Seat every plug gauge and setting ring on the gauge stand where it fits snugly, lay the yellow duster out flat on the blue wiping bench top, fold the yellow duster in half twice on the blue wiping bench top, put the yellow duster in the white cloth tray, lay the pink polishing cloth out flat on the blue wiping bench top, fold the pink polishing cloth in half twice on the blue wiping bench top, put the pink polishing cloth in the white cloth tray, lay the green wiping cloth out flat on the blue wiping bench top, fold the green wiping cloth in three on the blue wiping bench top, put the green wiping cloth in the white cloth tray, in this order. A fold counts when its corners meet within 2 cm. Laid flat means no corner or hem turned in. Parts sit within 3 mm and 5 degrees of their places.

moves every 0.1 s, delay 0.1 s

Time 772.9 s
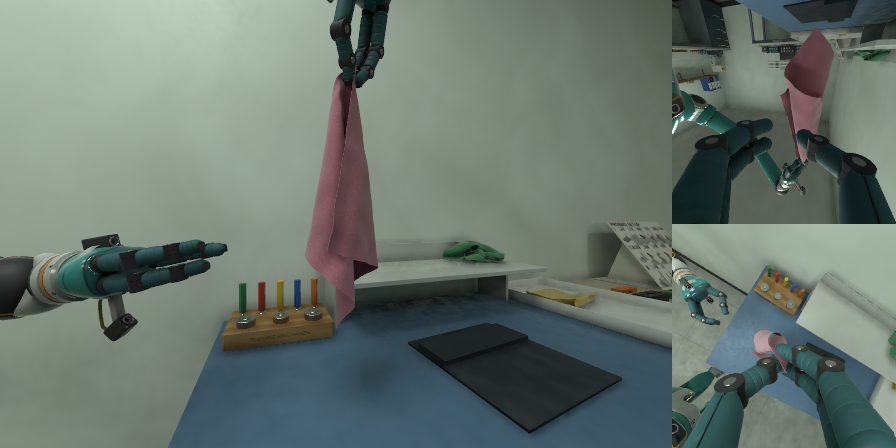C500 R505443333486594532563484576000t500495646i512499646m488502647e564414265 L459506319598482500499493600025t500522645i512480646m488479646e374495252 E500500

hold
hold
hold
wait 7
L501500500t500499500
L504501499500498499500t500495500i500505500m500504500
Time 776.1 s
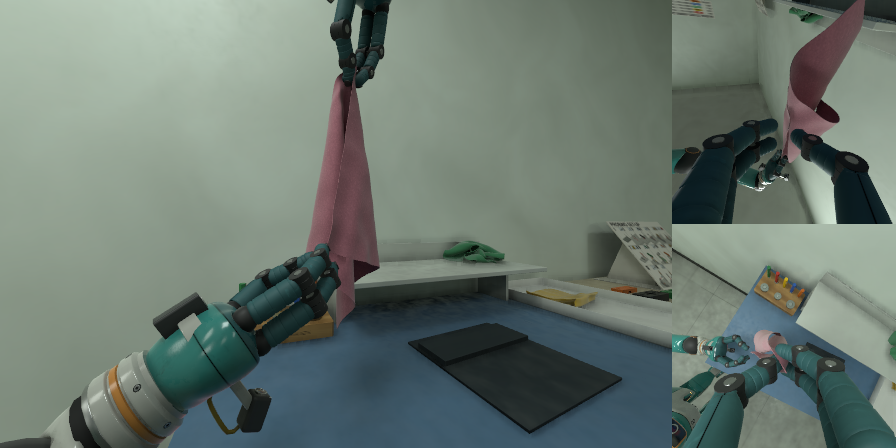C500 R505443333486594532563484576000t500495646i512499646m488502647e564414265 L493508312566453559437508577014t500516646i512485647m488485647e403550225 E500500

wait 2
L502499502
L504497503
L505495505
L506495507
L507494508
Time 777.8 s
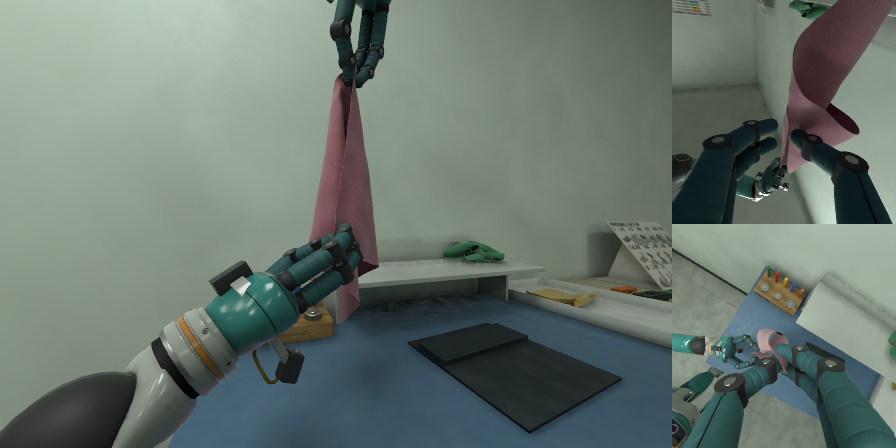C500 R505443333486594532563484576000t500495646i512499646m488502647e564414265 L499503319566453559437508577014t500516646i512485647m488485647e410550233 E500500

hold
hold
hold
hold
hold
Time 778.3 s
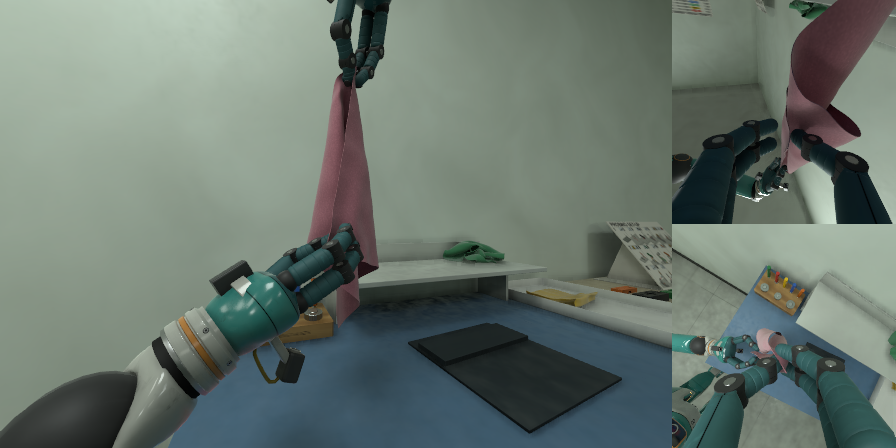C500 R505443333486594532563484576000t500495646i512499646m488502647e564414265 L499502319566453559437508577014t500516646i512485647m488485647e410550233 E500500

hold
L500500502t500495500i500505500m500505500
L500500503
Lt500495500i500505500m500506500
Lt500495500i500505500m500506500
Lt500495500i500505500m500506500
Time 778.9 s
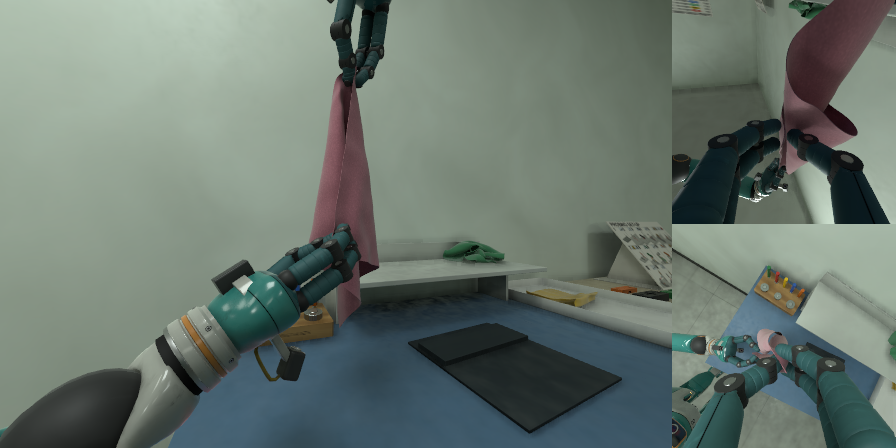C500 R505443333486594532563484576000t500495646i512499646m488502647e564414265 L499503320566453559437508577005t500511646i512489647m488489647e410550234 E500500

Lt500495500i500505500m500506500
Lt500495500i500506500m500506500
Lt500494500i500506500m500506500
Lt500497499i500503499m500503499
Lt500490495i500508496m500509496
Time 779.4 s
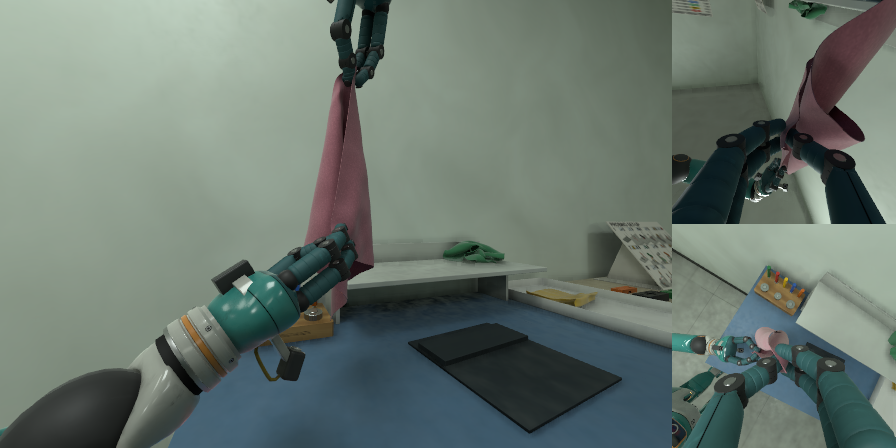C500 R505443333486594532563484576000t500495646i512499646m488502647e564414265 L499502320566453559437508577000t500507647i512494648m488495648e410550234 E500500

Lt500484492i500513494m500514494
Lt500481490i500516493m500516492
hold
hold
hold
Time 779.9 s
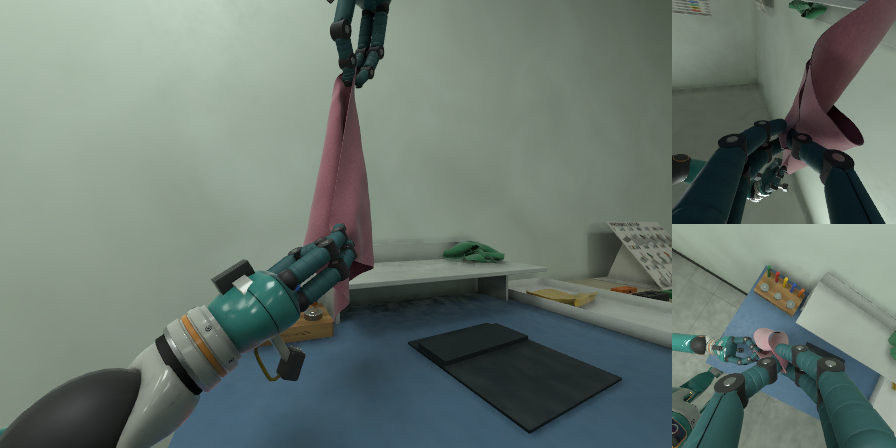C500 R505443333486594532563484576000t500495646i512499646m488502647e564414265 L499502320566453559437508577000t500506646i512495648m488497647e410550234 E500500

hold
hold
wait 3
R501500499500502501500 L498500500500501502500
R501501497499505501500 L496499501499502504500
R503502495497509503500 L492498500499503506500
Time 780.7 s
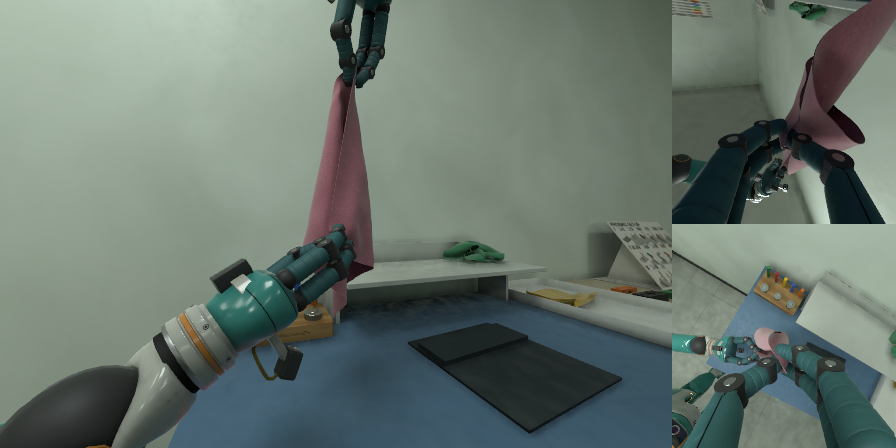C500 R506443332486594532566485574000t500495646i512499646m488502647e565414265 L499502320568455558438506578000t500506646i512495648m488497647e408548235 E500500

R504503493496513504500 L488499499499503508500
R505503492496515504500 L487499499499504510500
R505503491496515504500 L488498499499505511500
R505504491495515505500 L488498499499505511500
R505505492495515505500 L488498500499504510500
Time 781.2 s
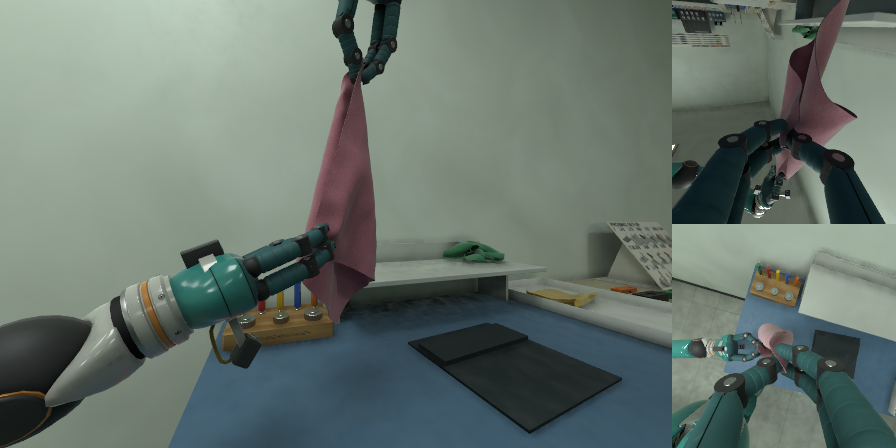C500 R508445328487595529582494557000t500495646i512499646m488501647e567413264 L493502319578468554443498582000t500506646i512495648m488497647e394537240 E500500

R505504492495515505500e506496494 L488498499499505510500
R504504492495515505500 L488498499499505510500
R503503492496516505500 L488497500499505511500
R504505493495516504500 L488497501499505511500
R504505493495515505500 L488495500499504511500
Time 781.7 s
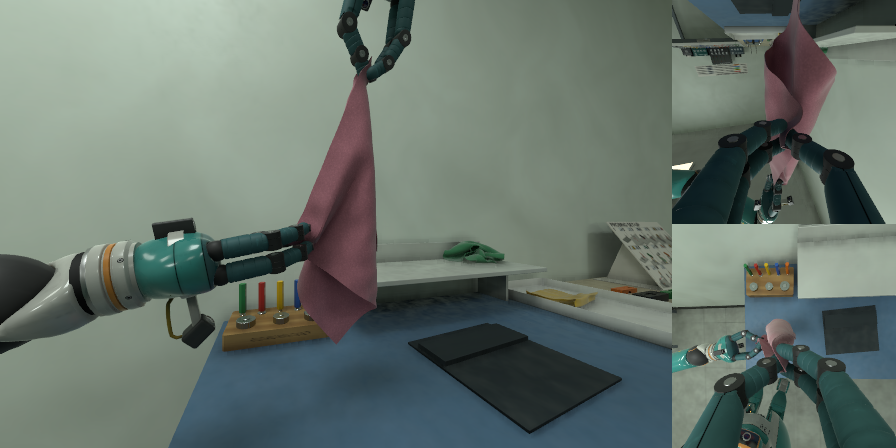C500 R510447324485596525595507530000t500495646i512500646m488501647e571411261 L487501319587485547451490587000t500506646i512495648m488497647e378514246 E500500

R504506493495515505500 L488497499499504510500
R504505492496515505500 L489496499499505510500
R504504491496516504500 L489496500499505511500
R504503492495516505500 L489495500499505511500
R504504492495515505500 L489495500499505511500
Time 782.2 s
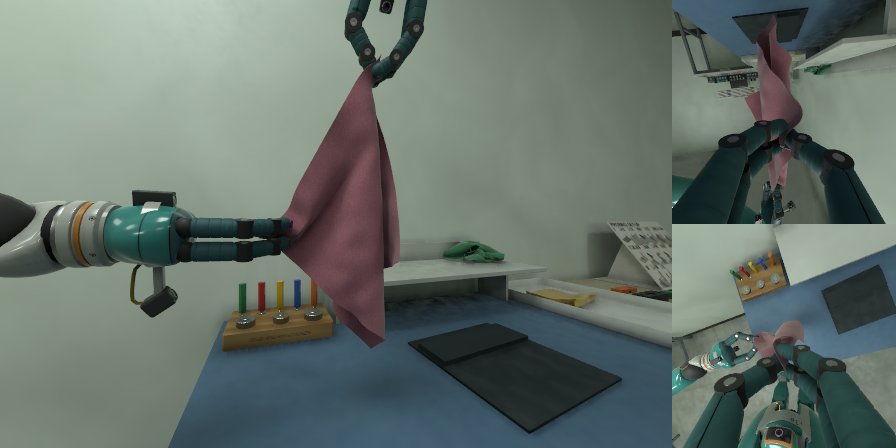C500 R512450319483596520598518498000t500495646i512500646m488500647e576410258 L480499318592505539462482591000t500506646i512496648m488497647e370480249 E500500

R504505492495515505500e507496492 L489495500499504511500
R503506492496515504500m500488494 L489495500499504511500
R503506491496515504500 L490494500499505510500
R503507491495516505500 L491494499498505510500
R503507492495516505500 L492494499498505511500
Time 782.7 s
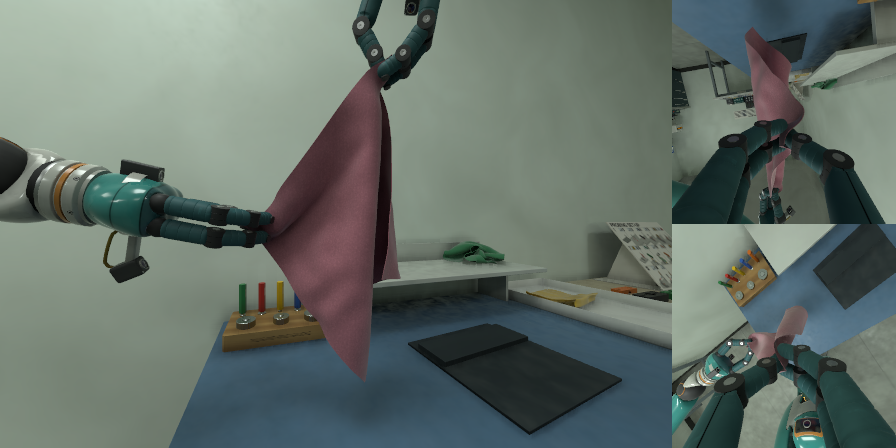C500 R514453315481597518593524472000t500495646i512501646m488500647e579409255 L475497318592521532472478594000t500506646i512496648m488497647e371463249 E500500

R502507491496515505500 L492494499499505511500
R502508491496515505500 L491493499499504511500
R502508492495515505500 L492492499499504511500
R502509493495516504500 L493493499499505511500e509476499
R501509494495516504500 L493494500499505511500
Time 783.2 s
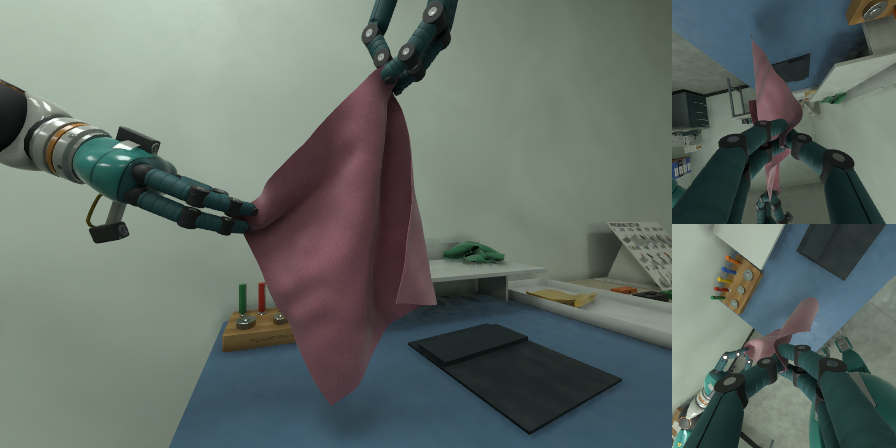C500 R515458310477596516576528442000t500495646i512501647m488499646e585409252 L470494317588542523486476596000t500506646i512496648m488497647e375447247 E500500

R500508493496515505500e508501496 L493493500499504511500
R501510493495515505500e512506500 L493495499499504511500
R502508493495515505500 L493493499499505510500
R501505492496515505500 L493490499499505510500
R500500499500500500500 L500500499500500500500
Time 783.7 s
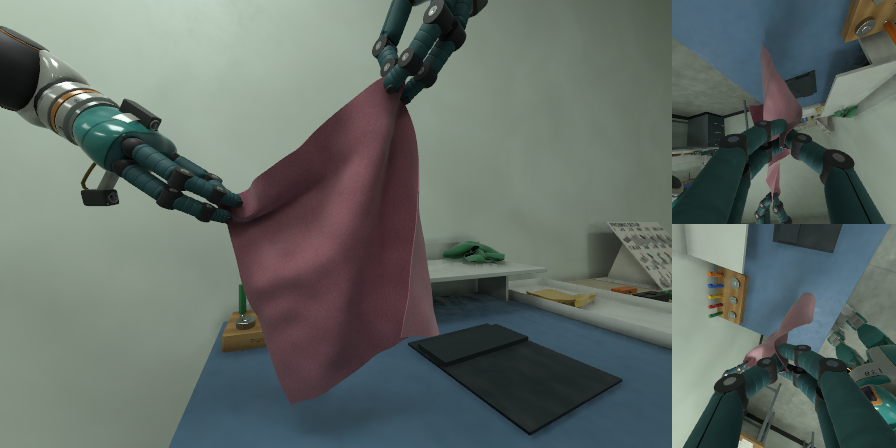C500 R516461307473595515559528424000t500495646i512501647m488499646e588410250 L466491317581557516498476597000t500506646i512496648m488497647e378440247 E500500

hold
hold
L500498501
hold
hold
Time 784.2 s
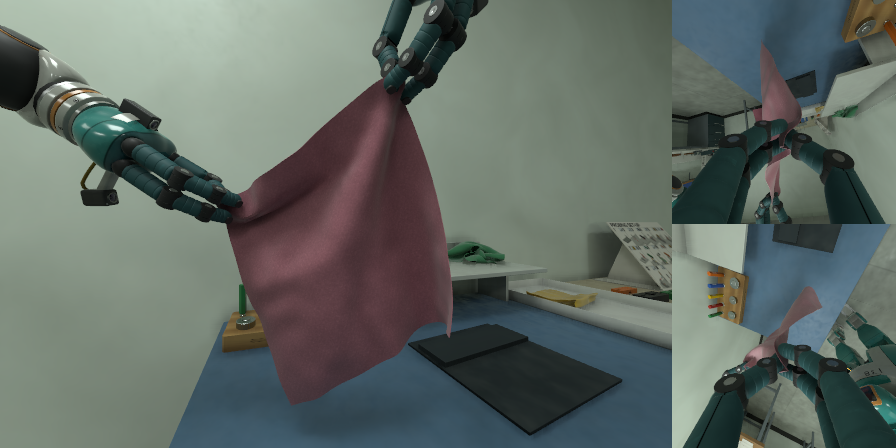C500 R516462307473595515559528424000t500495646i512501647m488499646e588410250 L467491317582555517496476597000t500506646i512496648m488497647e378440247 E500500

hold
hold
hold
hold
hold
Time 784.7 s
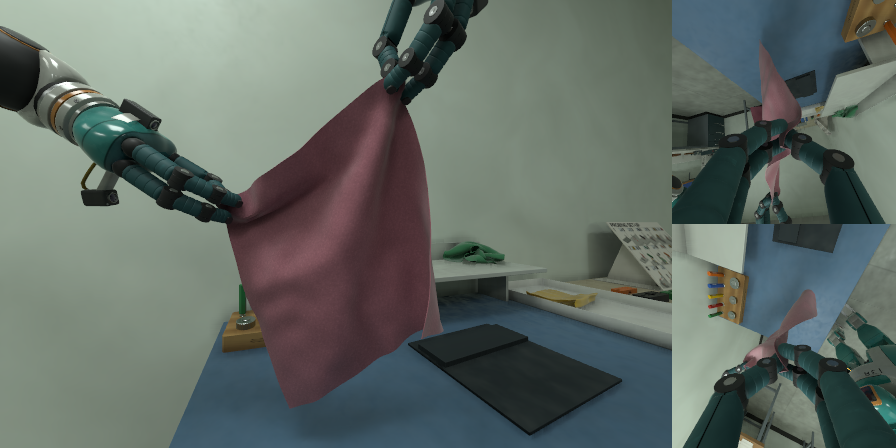C500 R516462307473595515559528424000t500495646i512501647m488499646e588410250 L466491317582555517496476597000t500506646i512496648m488497647e378440247 E500500

hold
hold
hold
hold
hold
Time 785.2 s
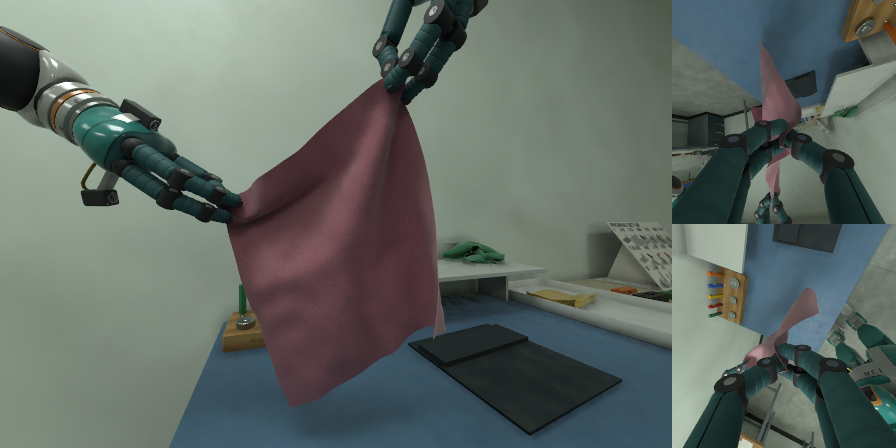C500 R516462307473595515559528424000t500495646i512501647m488499646e588410250 L466491317582555517496476597000t500506646i512496648m488497647e378440247 E500500

hold
hold
hold
Re502504504
Re507510509
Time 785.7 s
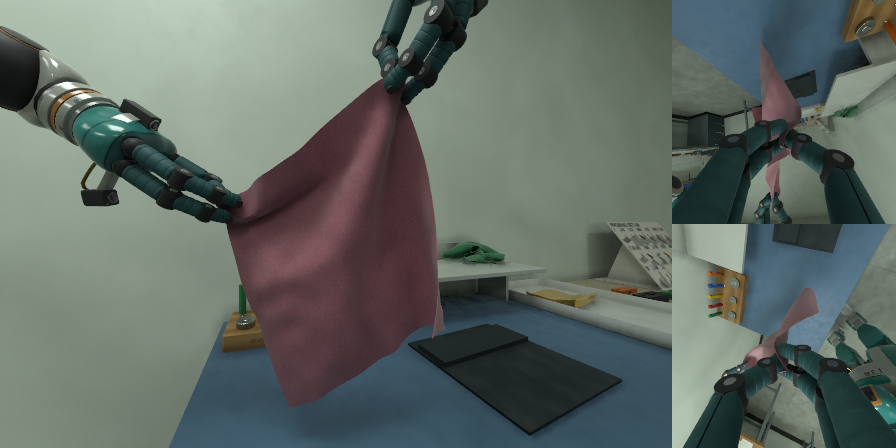C500 R515461307473595515559529424000t500495646i512501647m488499646e589410251 L466491317582555517496476597000t500506646i512496648m488497647e378441247 E500500

Re509515514
Re509516514
Re508519517
Re507518517
Re506517515
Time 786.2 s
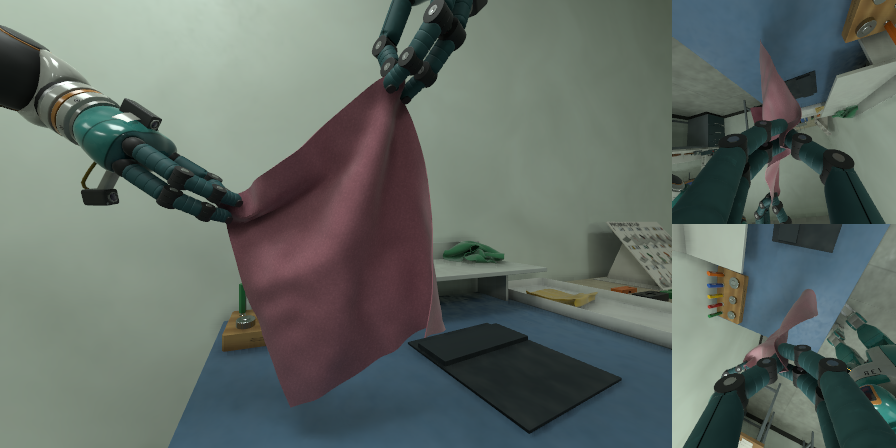C500 R515461307473595515559528424000t500495646i512501647m488499646e592417257 L466491317582555517496476597000t500506646i512496648m488497647e378440247 E500500

Re504518514 Le500501500
Re502520517
Re502519515
Re501517513
R500503501
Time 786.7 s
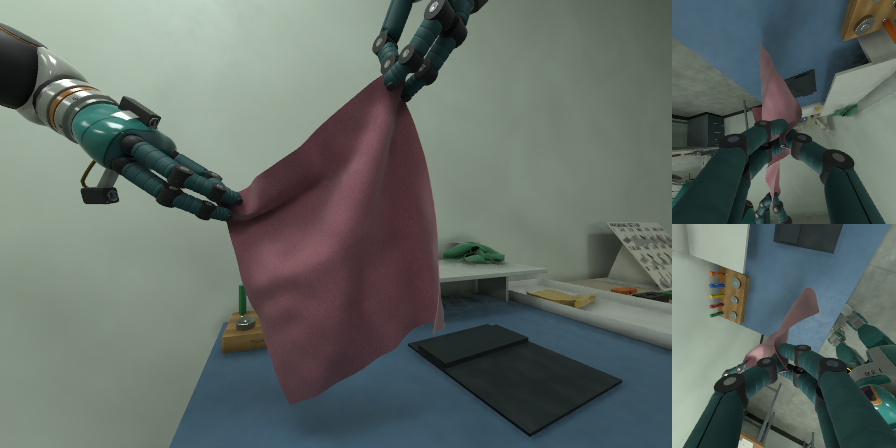C500 R516462307473595515559529424000t500495646i512501647m488499647e595427265 L467491317582555517496476597000t500506646i512496648m488497647e378441247 E500500

hold
hold
hold
hold
hold
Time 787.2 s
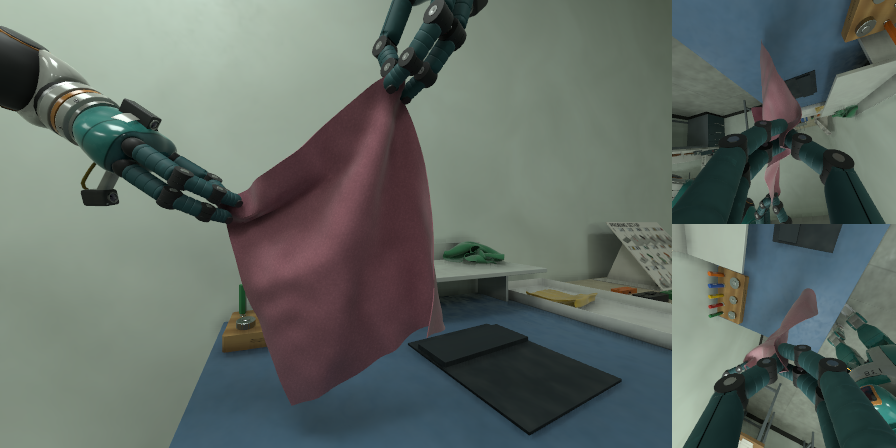C500 R516461307473595515559528424000t500495646i512501647m488499647e595429267 L466491317582555517496476597000t500506646i512496648m488497647e378441247 E500500

hold
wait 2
R500502499499502501500 L500499500500501502500
R500504498499505501500 L499498500500501503500
R500505497498508502500 L498496499499502505500
R500505495497510503500 L497494499499503507500
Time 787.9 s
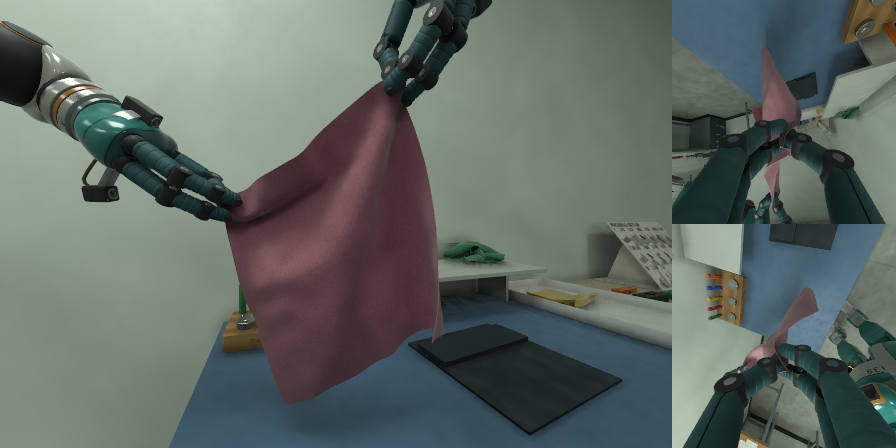C500 R515463306473595515555528421000t500495646i512501647m488499646e595430267 L466491317580558516498476597000t500506646i512496648m488497647e378440247 E500500

R501506494496511504500 L497494499499504508500
R501507494496512504500 L496494499499503508500
R500507494497512503500 L497494499499503508500
R499507494497511503500 L497493499500503508500
R499507495497511504500 L497494499499504508500e510487502
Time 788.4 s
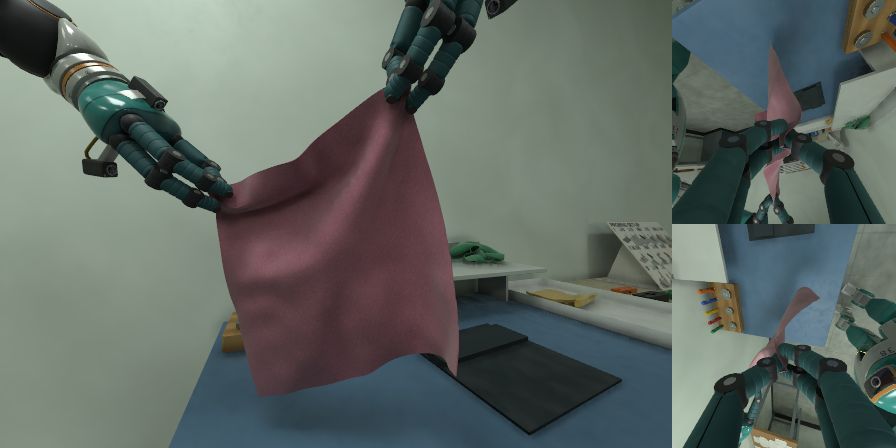C500 R515466303470594515535526410000t500495646i512502647m488499646e598430265 L464488316572569510507478597000t500506646i512496648m488497647e382435248 E500500

R499508495496511504500 L497494500499504508500
R499507495496512503500 L497494499499503508500
R499508495496512503500 L497495499499503508500
R499507495497511504500 L496494499499503508500
R500506495497511504500 L496494499499503508500
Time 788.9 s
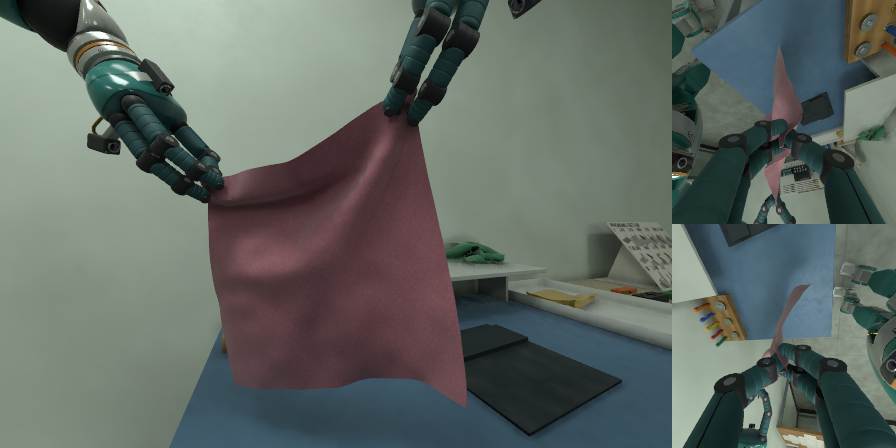C500 R515470301467593516514521403000t500495646i512502647m488499646e601431263 L462485315562579504517482597000t500506646i512496648m488497647e387430249 E500500

R500507494497511503500 L496494499500503508500
R499507494497512503500 L496493499499504508500
R499507494496512504500 L496493499499504508500
R499507494496511504500 L498494499499503508500
R499508494497511503500 L498494499499503508500
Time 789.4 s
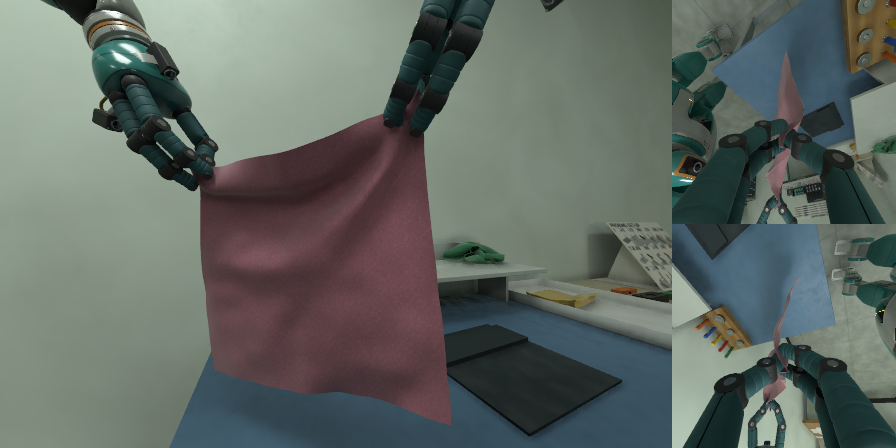C500 R514475297464592517489514402000t500495646i512502647m488499646e605431261 L460482314548588499525487596000t500506646i512496648m488497647e393425251 E500500

R499507495497511503500 L497494499499503508500
R499506495497511504500 L497494499499503507500
R500507495497511503500 L497495499499503507500
R500506495497509503500 L498496500500503506500
R500504497498506502500 L499497500500502505500
